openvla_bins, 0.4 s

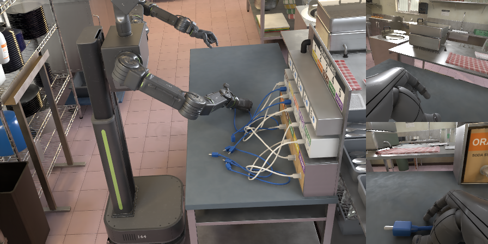R 319 -83 2185, 22 21 95, 97 5 -23, 16, tips 13 19 105, 13 59 106, 6 36 63, -8 34 56, -18 33 51. L 166 -411 2304, 51 85 -11, -78 41 -48, 17, tips 13 -19 104, 13 -60 105, 6 -37 62, -8 -33 56, -18 -33 50. Base. Camera 1178, -9 -83 -55

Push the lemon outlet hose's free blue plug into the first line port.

128 125 131 105 100 110 50 127 129 128 128 128 128 128 128 128 128 128 128 128 128 128 128 128 128 128 128 128 52 128 128 128 128 128 128 128 128 128 128 128 128 128 128 128 128 128 128
